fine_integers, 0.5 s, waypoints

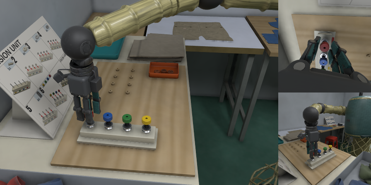R 790 353 909, 0 0 -100, 10 -99 0, 36. Base. Camera 374 843 1426, 36 -73 -58, -90 -44 0
79026,35333,90856,31350,1583,-8,3597,0,0,0

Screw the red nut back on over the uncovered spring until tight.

78999,35364,90827,31221,3263,0,1802,20,3,0
